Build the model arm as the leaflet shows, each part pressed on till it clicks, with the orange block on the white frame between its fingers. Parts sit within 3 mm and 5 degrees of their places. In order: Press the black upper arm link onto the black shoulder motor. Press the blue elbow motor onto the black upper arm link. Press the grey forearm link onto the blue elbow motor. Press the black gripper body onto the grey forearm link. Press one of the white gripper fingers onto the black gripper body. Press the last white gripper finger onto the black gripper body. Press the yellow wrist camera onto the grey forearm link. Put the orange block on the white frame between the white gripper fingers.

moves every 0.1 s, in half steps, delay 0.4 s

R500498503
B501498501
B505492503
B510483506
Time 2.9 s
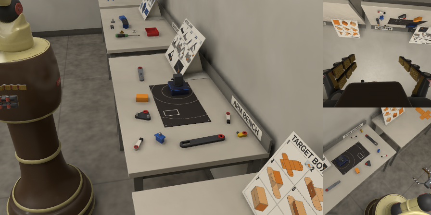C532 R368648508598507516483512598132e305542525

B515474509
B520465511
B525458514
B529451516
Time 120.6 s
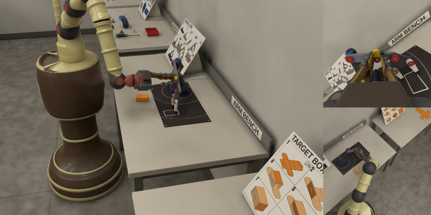C532 R510684607593515533516564425023e416580624

R494496500
R493496501
hold
hold
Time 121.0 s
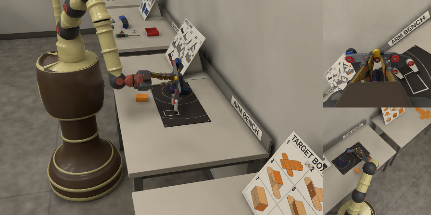C532 R510684607593515533516564425023e416580624

R496496501500500500515
R496496501500500500513
hold
hold
hold
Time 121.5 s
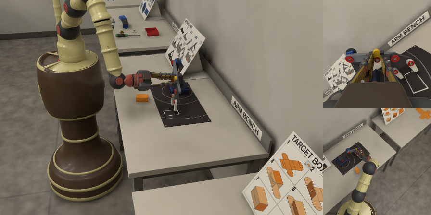C532 R510684607593515533516564425023e416580624

hold
hold
hold
hold
hold
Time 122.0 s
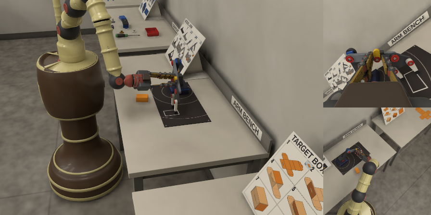C532 R510684607593515533516565425036e416580624

R490496501
R482498500498500501500
R464502504494504511500
R447508512489508520507
R429516524481512530500
R418528533476514539517
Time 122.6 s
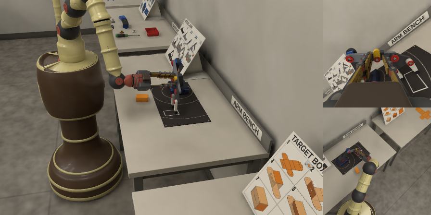C532 R509684607593516533515564425036e415579624

R413538540468514546500
R412546544463512553520
R409550547459504554500
R409548544459496551506
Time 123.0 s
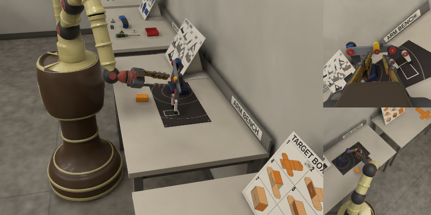C532 R498687610591532524501558419037e407567631

R407544543463488545500
R407540543467482541500
R415536539472480532500
R429532537478478524500
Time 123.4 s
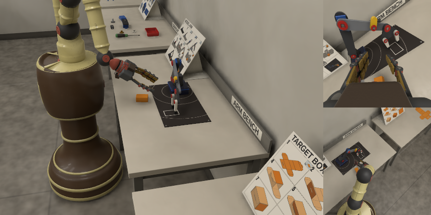C532 R480697618576565506480532407061e401554647

R451526529485480516500
R469520522491484511500
R482514513495490507500
R492508507
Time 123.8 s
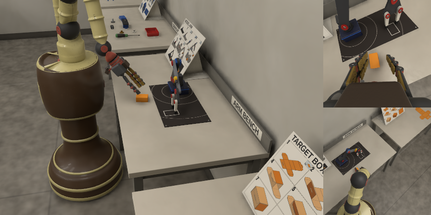C532 R463705626558582498487507401062e398550655

R498502504498498501500
hold
hold
hold
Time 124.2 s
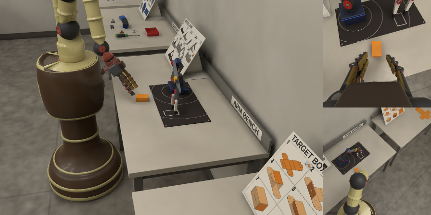C532 R457709630552585498496500400062e399551655

R506508500
R513520500
R520532501
R523534499
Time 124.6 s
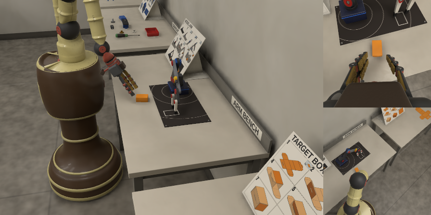C532 R458710630552585498497500400062e399551656

R518530500e536530477
R513520500e527522482
R504508502e515512490
Re506508498
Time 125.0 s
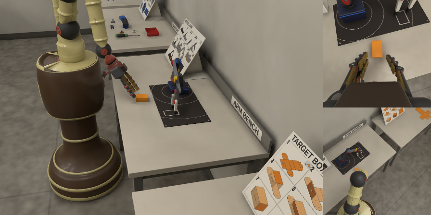C532 R461715630552585498497500400062e405556652

hold
hold
hold
R500496500500500500487
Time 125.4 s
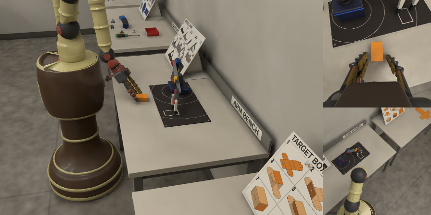C532 R463719630552585498497500400062e408559650

R500496500500500500460
R500496500500502500460
R498498501500502500460
R498496501500500500460
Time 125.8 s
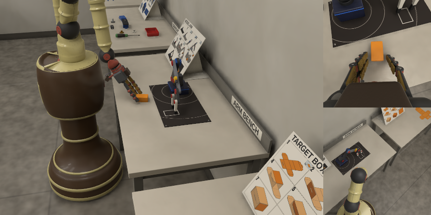C532 R463719630552585498497500400062e408558650

R496496501500500500460
R496496501500500500460
R497498503500500500490
R498498501499500498490
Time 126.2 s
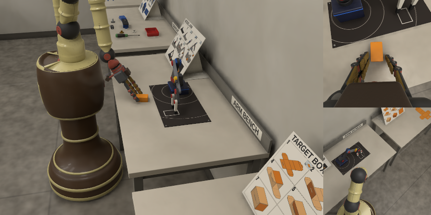C532 R464719630552585498496500400048e408558650

R498498501499500498490
hold
hold
hold
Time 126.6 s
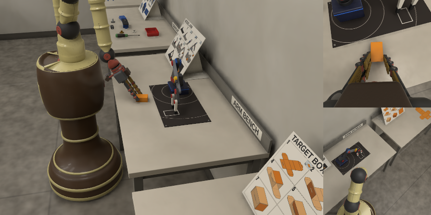C532 R463719630552586498496500400039e408558650

hold
R500490500
R500484497502500499500
R508472485
R515468471502500496500
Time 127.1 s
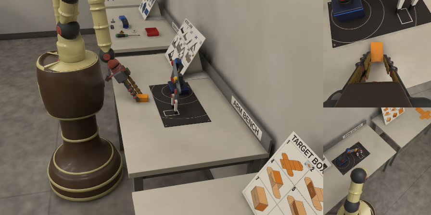C532 R463719630552585498496499400039e408559650

R532464449500500494500
R543468434500498494500
R554476419499492496500
R558486414497488497500
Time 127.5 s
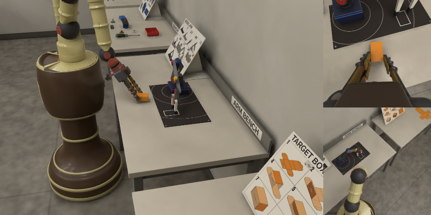C532 R465715627553585498496500400039e406556651

R558496411497484500500
R556502415496480501500
R551508427497480503500
R544510441497482503500
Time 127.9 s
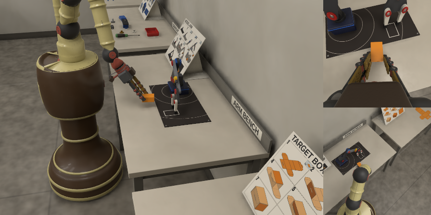C532 R476711612555583501501501400039e408558644

R534508460498486501500
R526506475498490501500
R516502488498494501500
R507500496
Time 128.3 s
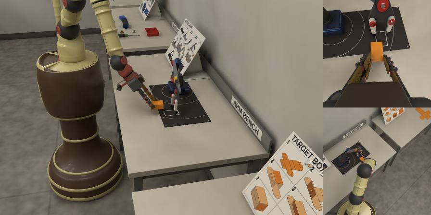C532 R487713596553585508515500401039e413566635

R501498502
hold
hold
R504500502
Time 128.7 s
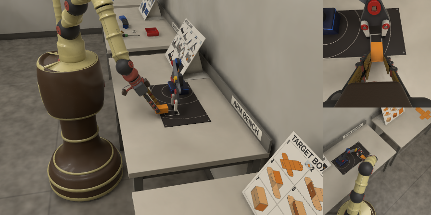C532 R491715593551585510520500402039e416569632

R510502505
R519506507
R525506510
R529504509
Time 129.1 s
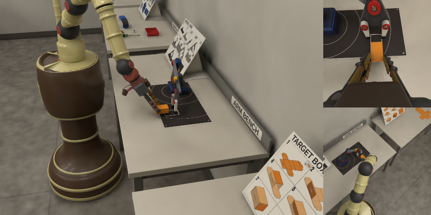C532 R491715593551585510520500402039e416570632

R529500509502500499500
R529498506
R528498508
R525500508
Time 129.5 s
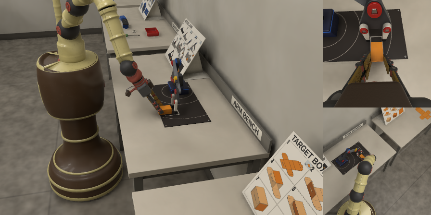C532 R496717594551585510520500402039e419572633

R518500506
R510500502
R501500502
hold
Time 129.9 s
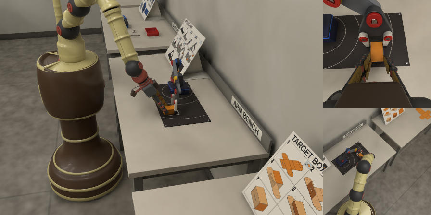C532 R502718596551585511520501402039e422574633

hold
R497498503500500500515
R497498503500500500513
hold
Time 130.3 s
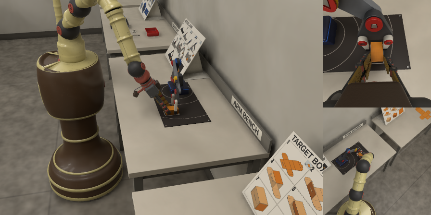C532 R504718596551585511520500402039e423575633

hold
hold
hold
hold
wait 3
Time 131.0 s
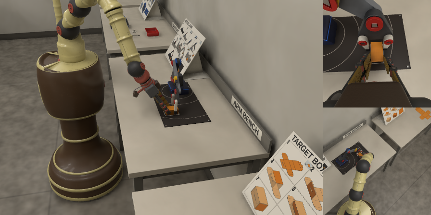C532 R504719596551585511520500402041e423575633

hold
R496490501
R490482501500500500503
R476468497498498501500
R464456494496498501511
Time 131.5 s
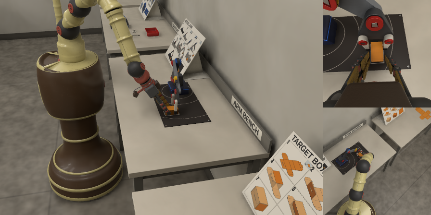C532 R504719596551585511520500402052e423575633

R446442489494498502500
R429436487494500502518
R423432484
R422436486
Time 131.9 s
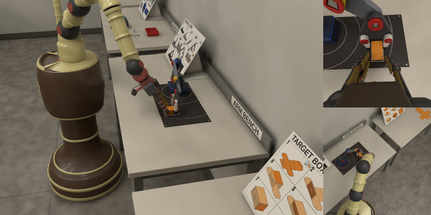C532 R500714595551586510521499402052e420570635

R436448489504500499500
R451462492507502499500
R469478498
R483486499503500500500
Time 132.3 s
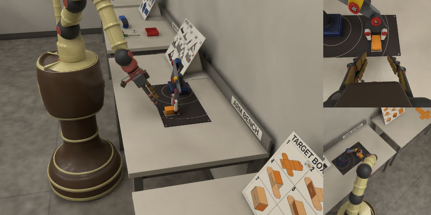C532 R486701592550586508521496402070e408560639

R491492502
hold
hold
hold
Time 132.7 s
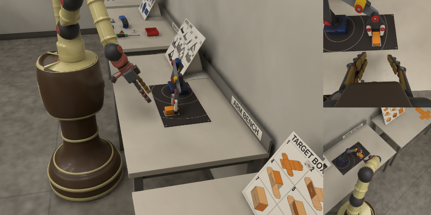C532 R479696591551585510520500402070e403557640

hold
hold
hold
hold
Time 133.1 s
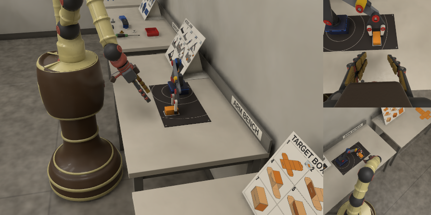C532 R479696590551585511520500402070e403557639

hold
hold
hold
hold
